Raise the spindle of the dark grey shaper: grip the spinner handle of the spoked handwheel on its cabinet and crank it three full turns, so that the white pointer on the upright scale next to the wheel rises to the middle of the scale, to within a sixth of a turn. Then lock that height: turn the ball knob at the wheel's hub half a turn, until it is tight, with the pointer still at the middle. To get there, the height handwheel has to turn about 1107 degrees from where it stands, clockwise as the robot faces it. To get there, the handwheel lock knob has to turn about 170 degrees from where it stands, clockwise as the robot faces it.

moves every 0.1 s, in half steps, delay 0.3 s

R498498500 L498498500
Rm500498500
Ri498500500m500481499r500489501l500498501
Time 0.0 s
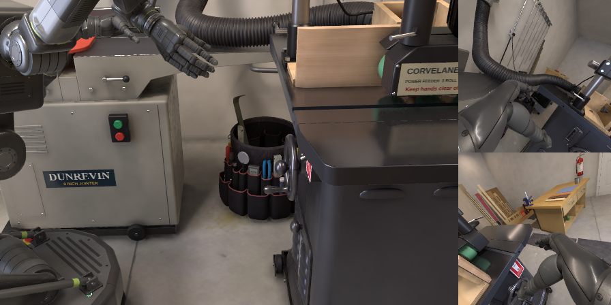C530 R485595529582556511514500401096t515488623i521606624m504606625r487607622l472604602e443529486 L435605619589532467459522412096t515512623i521394624m504394625r487393622l472396602e332652637

Ri496500500m500456485r500458494l502476507
Ri495500500m502444462r502436467l506446496
Rm502458456r503448447l507438468
Ri498500500m502481468r502475456l504461454
Rl502488462
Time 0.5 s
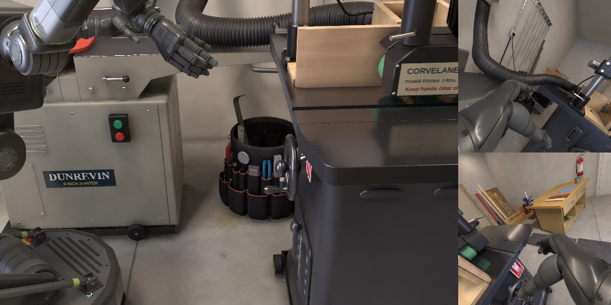C530 R485595529582556511514500401077t515488623i517605624m505553600r488551604l476564606e443529486 L435605619589532467459522412096t515512623i521394624m504394625r487393622l472396602e332652637

Rm500499493
Ri499499500m500500495r500501495l501500494
R498502502508504501500t500506501i499494501l500500498
R500510504518512499500t500511501i500489501
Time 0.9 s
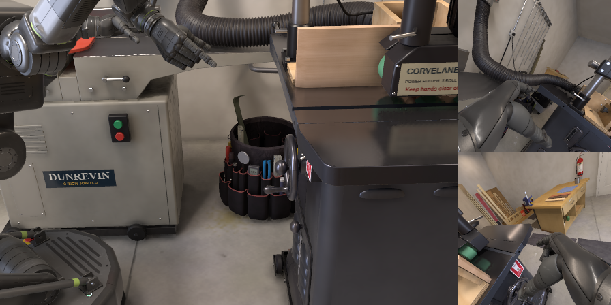C530 R485595529582556511514500401072t515488623i516605624m506543578r490539571l479539562e443529486 L435605619589532467459522412096t515512623i521394624m504394625r487393622l472396602e332652637

R505522508534520500500t500512501i500486501
R509534511546528503500t500513500i500487500
R511540513558532504500t500513500i500487500
R511544513564536505500t500513500i500489500
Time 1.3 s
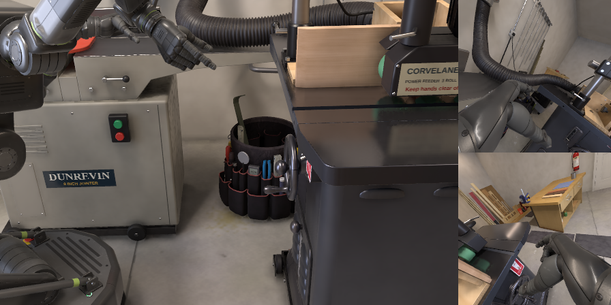C530 R486597530583554512507511401056t515498624i515594625m506544574r490540567l478539560e445531486 L435605619589532467459522412096t515512623i521394624m504394625r487393622l472396602e332652637

R511546515568538505500t500506500i500494500
R511548515570538505500t500505500i500496500
R513548515570536505500t500503500
R513548515570534507500
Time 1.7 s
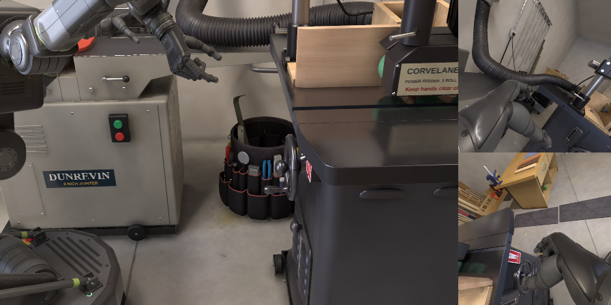C530 R489606533585551514483551416035t515512624i515580625m506544574r490540567l478539560e451541480 L435605619589532467459522412096t515512623i521394624m504394625r487393622l472396602e332652637

R509540513560528506500t500503500i500495500r500500499e508604442
R505526508542520503500t500511499i501487499m500500497r500500497l501500498e505588458
R504516506528514502500t500501500i500501500m501500500r500500499l501500500
R502514506524512502500m500500501r500500501
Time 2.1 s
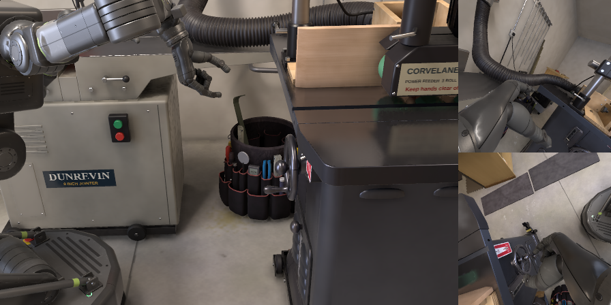C530 R492615536586548516464581453031t515515624i515578625m506544574r490540566l478539560e453559469 L435605619589532467459522412096t515512623i521394624m504394625r487393622l472396602e332652637

R502514504524510502500l500500501e498574478
R504514506524510502500
R505520510534514504500t500499500e481506479
R507530513546520505500e464444473
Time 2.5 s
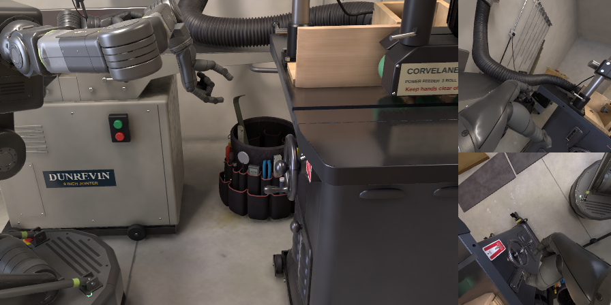C530 R493619537587546517459588474030t515516624i515578625m506544574r490540566l479539560e453573464 L435605619589532467459522412096t515512623i521394624m504394625r487393622l472396602e332652637

R509536511556526506500e454424471
R509542511564528509500
R511544513569530511500
R515546513574530509500
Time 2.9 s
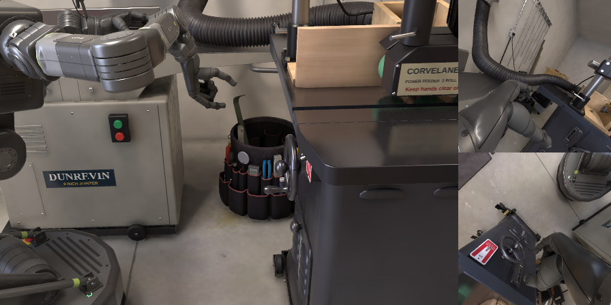C530 R495625539588543519455589503030t515516624i515578625m506544574r490540566l479539560e448569459 L435605619589532467459522412096t515512623i521394624m504394625r487393622l472396602e332652637

R513548513574528509500
R511544511570526509500
R509542511565524511500
R507534511555518510500
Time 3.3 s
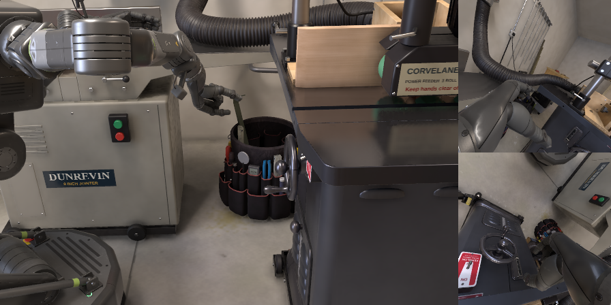C530 R499635542590539521457569558030t515516624i515578625m506544574r490540566l479539560e442565455 L435605619589532467459522412096t515512623i521394624m504394625r487393622l472396602e332652637

R503528510544512507500
R503524508536512507500
R504524506534512506500
R506522506534512506500e491558489
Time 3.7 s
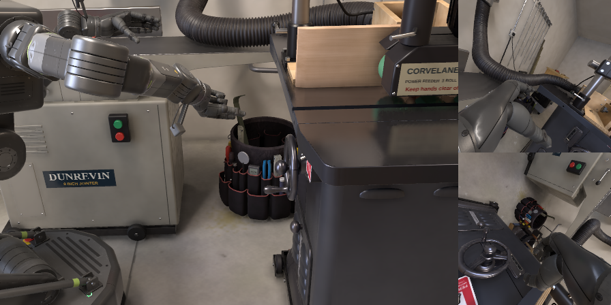C530 R501642544590536523462542583031t515516624i515578625m506544574r490540566l479539560e440575451 L435605619589532467459522412096t515512623i521394624m504394625r487393622l472396602e332652637

R504520506534512504500e489556489
R504520506534510504500e487562491
R504520506532510506500
R506522506532510506500e480570495 Le504502500
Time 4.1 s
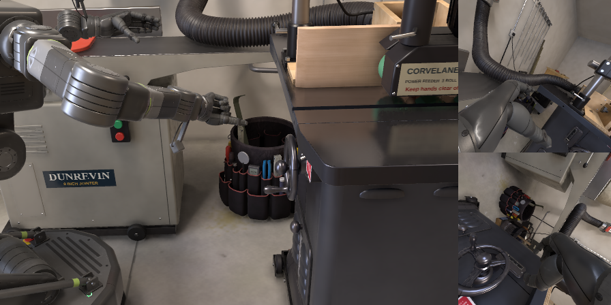C530 R502646545591534523469520593031t515516624i515578625m506544574r490540566l479539560e439586449 L435605619589532467459522412096t515512623i521394624m504394625r487393622l472396602e332652637

R506518506528510506500e500536506
R504516506528508504500e523498516
R501514508526508504500e538474525
R499516508526506506500
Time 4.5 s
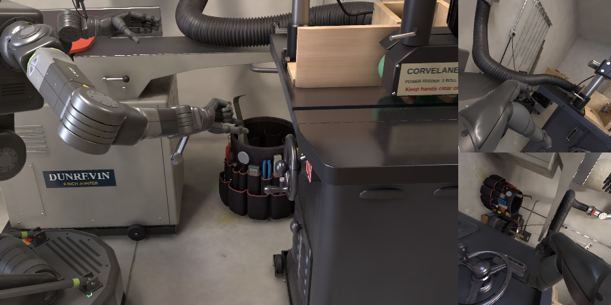C530 R504650546591533524474502597031t515516624i515578625m506544574r490540566l479539560e436597449 L435605619589532467459522412096t515512623i521394624m504394625r487393622l472396602e332652638

R501512508526506506500
R504518506530508506500
R509526509544514507500
R511536513557516510500e593498607
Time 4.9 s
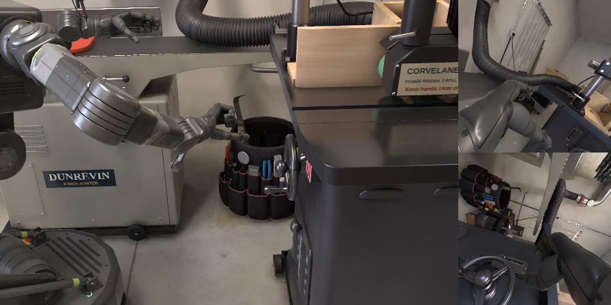C530 R504654548591532526479481596031t515516624i515578625m506544574r490540566l479539560e444592454 L435605619589532467459522412096t515512623i521394624m504394625r487393622l472396602e332652637

R511540515563518513500e580528610
R509536515559516512500e554554592
R505528510547514509500e531556568
R504520506536510507500e515546543
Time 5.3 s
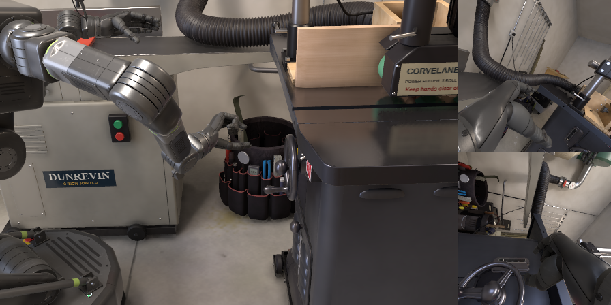C530 R507661550592529528491446584031t515516624i515578625m506544574r490540566l479539560e460592472 L435605619589532467459522411096t515512623i521394624m504394625r487393622l472396602e332652637

R502510502520506503500e505530520
hold
hold
R498496502
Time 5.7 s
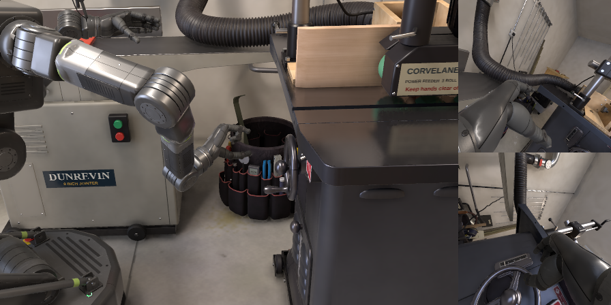C530 R508665551592526529498429571031t515516624i515578625m506544574r490540566l479539560e464600481 L435605619589532467459522412096t515512623i521394624m504394625r487393622l472396602e332652637

hold
hold
hold
R498494500
hold
